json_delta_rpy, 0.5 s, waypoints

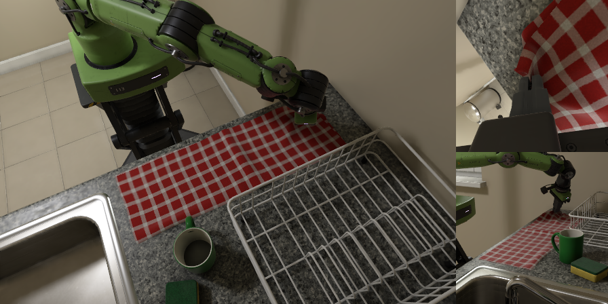R 409 410 962, -32 35 -88, 79 -42 -46, 2. Camera 772 44 1598, -47 17 -87, 43 90 -5

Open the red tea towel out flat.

{"arm": {"position": {"x": 0.1, "y": -1.3, "z": 1.7}, "rotation": {"roll": 1.3, "pitch": 1.3, "yaw": 0.0}, "grip": 0.05}}
